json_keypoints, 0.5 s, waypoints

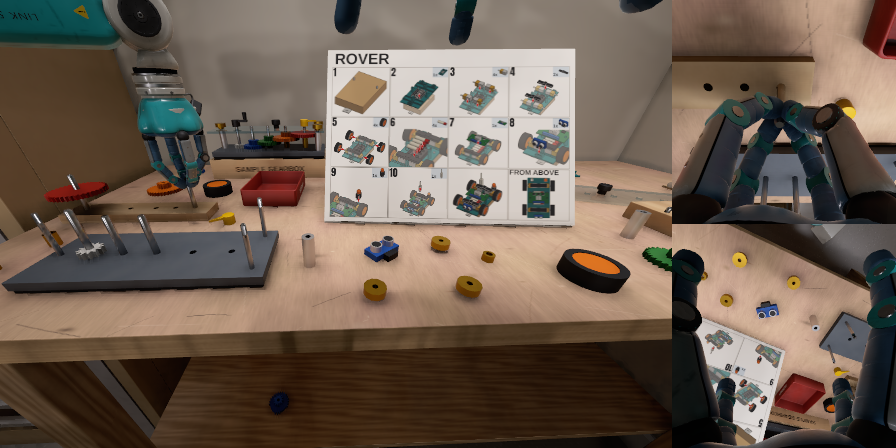R 354 17 247, 0 0 -100, 0 100 0, 126, tips 0 -73 123, 72 0 123, 0 72 123, -72 0 123. L 457 404 68, 0 0 -100, 92 -39 0, 2, tips 0 5 123, 9 0 123, 0 -11 124, -6 0 123. Base. Head 19 29. Camera 163 30 202, 83 29 -48, 33 -94 0
{"right": {"points": [354.5, 17.5, 366.7, 354.2, -55.6, 246.7, 354.3, 90.5, 246.7], "thumb": [0.0, -72.5, 123.2], "index": [72.4, 0.0, 123.3], "middle": [0.0, 72.4, 123.3], "ring": [-72.4, 0.0, 123.3]}, "left": {"points": [456.9, 404.3, 188.2, 467.0, 400.1, 68.2, 446.5, 408.8, 68.2], "thumb": [0.0, 5.1, 123.1], "index": [9.0, 0.0, 122.8], "middle": [0.0, -10.5, 123.7], "ring": [-6.3, 0.0, 122.9]}, "base": [0.0, 0.0, 0.000], "head": [0.339, 0.504]}

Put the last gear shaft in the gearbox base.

{"right": {"points": [354.2, 17.5, 366.8, 354.1, -55.6, 246.8, 354.1, 90.5, 246.7]}, "left": {"points": [456.1, 404.9, 201.1, 465.2, 401.1, 81.1, 446.9, 409.0, 81.1], "thumb": [0.0, -6.5, 115.7], "index": [-7.0, -1.0, 112.8], "middle": [0.0, 9.1, 111.9], "ring": [8.7, -1.0, 113.9]}}
